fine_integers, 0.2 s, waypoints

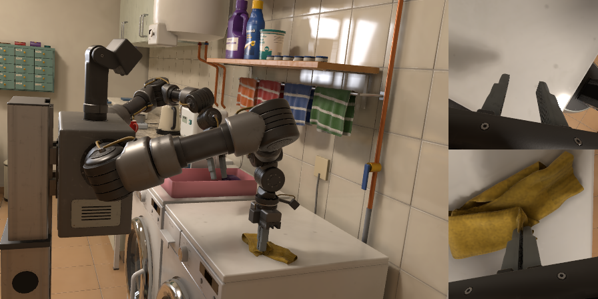R 516 -160 875, 0 0 -100, 2 -100 0, 2. L 502 200 995, 13 -35 -93, -93 -36 0, 40. Base. Camera -50 -1242 1375, 36 92 -18, 93 -35 8
51614,-16001,87483,-31395,-289,66,236,50171,19991,99463,23805,-16364,4611,3994,0,0,0

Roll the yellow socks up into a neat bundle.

51563,-15862,86867,-31427,-290,-59,935,50173,20008,99456,23805,-16364,4612,3994,-2,0,1
